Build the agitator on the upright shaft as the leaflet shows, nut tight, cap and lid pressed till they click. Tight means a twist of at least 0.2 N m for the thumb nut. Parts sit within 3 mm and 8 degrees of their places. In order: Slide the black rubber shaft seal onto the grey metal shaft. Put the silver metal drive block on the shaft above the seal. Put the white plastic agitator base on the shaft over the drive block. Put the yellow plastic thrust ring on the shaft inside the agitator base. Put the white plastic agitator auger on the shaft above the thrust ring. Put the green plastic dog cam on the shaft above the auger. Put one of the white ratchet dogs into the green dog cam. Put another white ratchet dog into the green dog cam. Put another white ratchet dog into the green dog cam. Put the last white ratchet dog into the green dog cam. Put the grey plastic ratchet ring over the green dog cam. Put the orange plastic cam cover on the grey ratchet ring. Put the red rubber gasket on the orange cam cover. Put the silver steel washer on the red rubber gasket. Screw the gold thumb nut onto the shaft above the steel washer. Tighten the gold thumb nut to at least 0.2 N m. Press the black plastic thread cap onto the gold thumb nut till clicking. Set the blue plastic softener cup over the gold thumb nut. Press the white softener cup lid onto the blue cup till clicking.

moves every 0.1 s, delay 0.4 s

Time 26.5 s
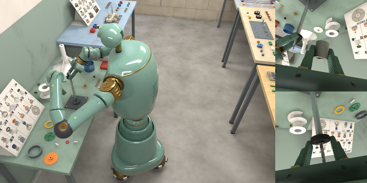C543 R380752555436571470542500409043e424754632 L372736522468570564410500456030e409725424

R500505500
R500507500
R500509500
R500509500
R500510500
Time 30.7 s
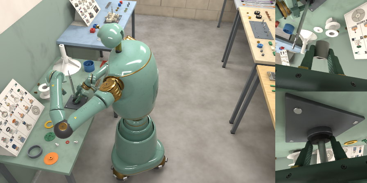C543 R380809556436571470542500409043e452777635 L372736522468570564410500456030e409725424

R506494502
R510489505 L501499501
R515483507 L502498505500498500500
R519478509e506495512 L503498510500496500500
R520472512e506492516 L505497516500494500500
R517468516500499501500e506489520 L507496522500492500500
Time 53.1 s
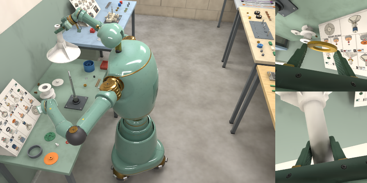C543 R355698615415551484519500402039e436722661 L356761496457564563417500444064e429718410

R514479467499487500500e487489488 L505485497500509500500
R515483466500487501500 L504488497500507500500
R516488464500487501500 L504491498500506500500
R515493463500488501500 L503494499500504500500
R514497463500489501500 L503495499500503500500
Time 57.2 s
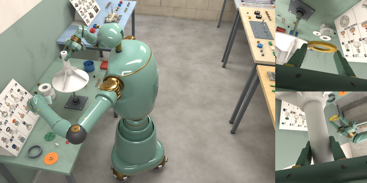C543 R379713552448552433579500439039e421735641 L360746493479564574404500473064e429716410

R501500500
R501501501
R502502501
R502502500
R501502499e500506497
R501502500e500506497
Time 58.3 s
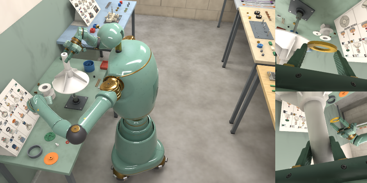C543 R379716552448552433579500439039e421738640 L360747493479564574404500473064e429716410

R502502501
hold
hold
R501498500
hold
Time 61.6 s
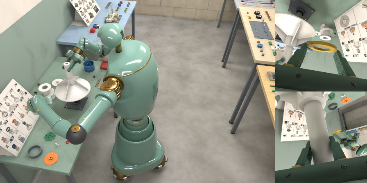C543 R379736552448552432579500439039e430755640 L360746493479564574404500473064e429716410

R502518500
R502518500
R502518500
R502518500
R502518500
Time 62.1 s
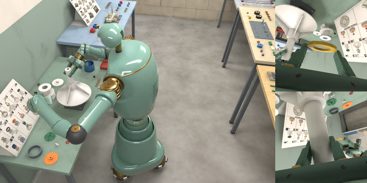C543 R379747552448552432579500439039e437763639 L360746493479564574404500473064e429716410

R501516500
R501513500e509509497
R501510501
R501508501
R501506500
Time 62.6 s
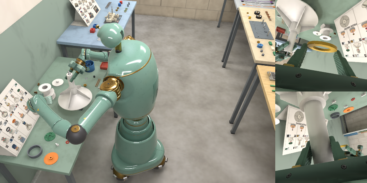C543 R379759552448552432579500439039e445770639 L360746493479564574404500473064e429716410

R501504500
R501502500
hold
hold
hold
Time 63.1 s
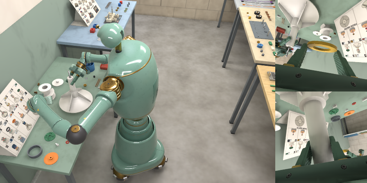C543 R379764552448552432579500439039e447773638 L360746493479564574404500473064e429716410

R501500500
R502501501
hold
R501500500
hold
hold
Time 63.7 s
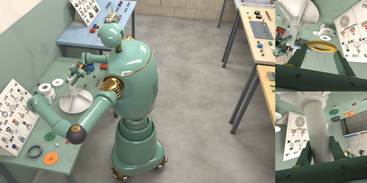C543 R379765552448552432579500439039e448773638 L360746493479564574404500473064e429716410

R500501500500500500531
hold
hold
R501500500
R503498503
R507494508
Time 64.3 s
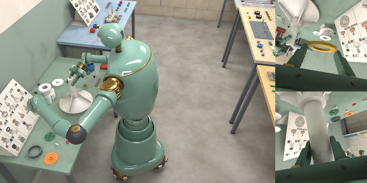C543 R379766552448552432579500439069e449773638 L361746493479564574404500473064e429716410

R511489515 L502498503
R515484520 L504497508500499500500
R515482526501501499500 L507495515500498500500
R511481532502502498500 L510493521500497500500
R502485535504505495500 L512491526500496500500e493495503
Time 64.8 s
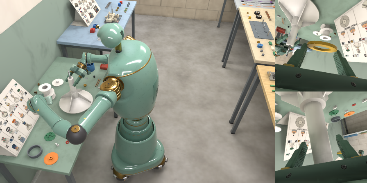C543 R381764555448552432579500439070e450772642 L361746493479564574404500473064e429716410

R489490536506508493500 L512491529500496500500
R481492537508510492500 L512491530500496500500
R479493537508511491500e488474510 L513491531501495500500
R482493534508510492500e489478507 L514490531501495500500
R485493528507509494500 L514489531500495500500
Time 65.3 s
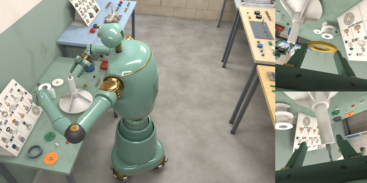C543 R386756569447556437576499435070e453762654 L365744502476564573405500468064e427715411

R487495522505507495500 L514490531500495500500
R490497517504505496500 L514489531500495500500
R493498513503504497500 L514488531500496500500
R495498510503504498500 L514489531500496500500
R496499507502503498500 L513493532501496500500
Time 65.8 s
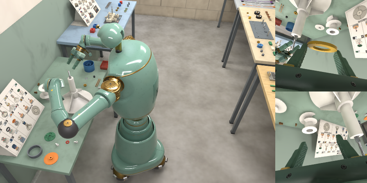C543 R376752588446571456563499422070e447749660 L371739520469564570408500460064e417712416

L511497534501496500500
L508499534500496500500
R501499500 L507500535500497500500e477488537
L506503532500497500500
L506509527500497500500
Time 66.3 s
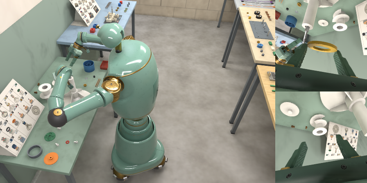C543 R371752595447577464556500417070e445745660 L379733539463564567413500452064e401706433

L504517519
L502524509
L501525501
L501522499
L500518499
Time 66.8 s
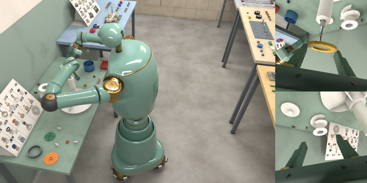C543 R372751595447577464556500417070e445744660 L382736555459564565415500447064e391703449

L500514500
L500510499
L500508499
L500506500
L500505500
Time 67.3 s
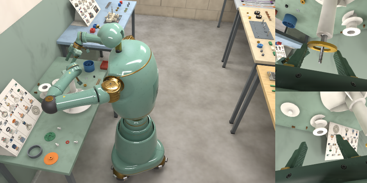C543 R372751595447577464556500417070e445744660 L382748558459564565416500446064e389712451

L501503500
hold
hold
hold
L500500500
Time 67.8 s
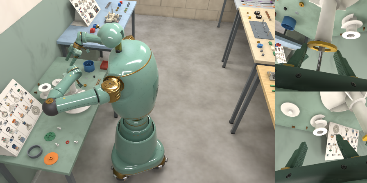C543 R372751595447577464556500417070e445744660 L382753558459564565416500446064e389716451

L500501501
L500501501
L500501501
hold
hold
hold
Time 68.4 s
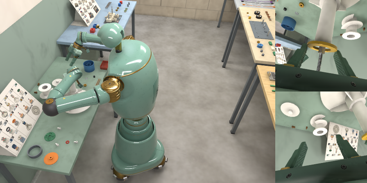C543 R372751595447577464556500417070e445744660 L382753558459564565416500446064e389716451

hold
L500501500
hold
L501501499
L501502499
L501502500
L501503500
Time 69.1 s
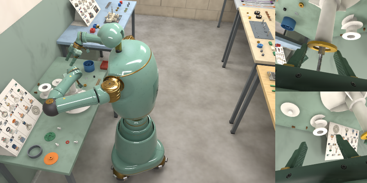C543 R372751595447577464556500417070e445744660 L382754558459564565416500446064e389717452

L501503500
L500503500
L500504501
L500505501
L501505500
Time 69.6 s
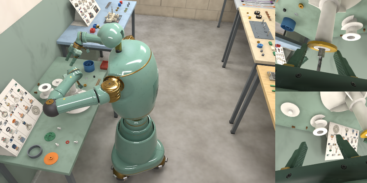C543 R372751595447577464556500417070e445744660 L382756558459564565416500446064e389718452

L501504499
hold
hold
hold
R494503496500501500540 L500502500
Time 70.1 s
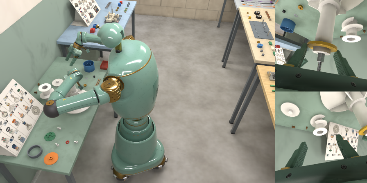C543 R372751595447577464556500417070e445744660 L382758558459564565416500446064e389720452

R487506492501503499500 L500505500
R480511488501504498500 L500509500
R474514485501505498500 L501512500
R470518482502507497500 L501514500
R467520480502508497500 L501516500e501509500
R465520480502508497500 L501517499e501510500
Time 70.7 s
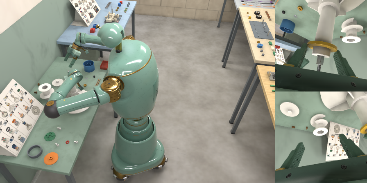C543 R367753592447578466554500416110e440746656 L382760558459564565416500446064e389722452

R465519481501508497500 L501516499e502512499
R466519481501508497500 L500516499e502512499
R468519481502508498500 L500515500e502511499
R470517483502507498500 L500515499e503511499
R473515485501506498500 L500515499e503510499
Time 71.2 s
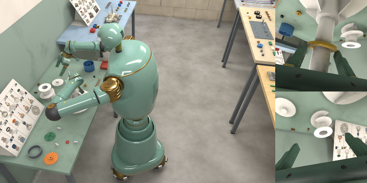C543 R351763583449582474544499410110e428748643 L382768558459564565416500446064e390727452

R478512487501505499500 L501514499
R483510490501504499500 L501513500
R487508492501504499500 L501510500
R489506493 L501508500
R491504495500502500500 L501506500
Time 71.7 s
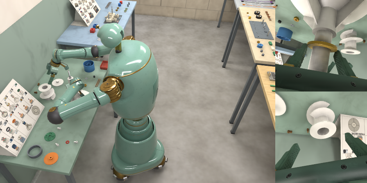C543 R333774573451586484531499405110e416747622 L382778558459564565416500446064e392734452

R494504496500502500500 L501504500
L501503500
L500503500
R500499501
hold
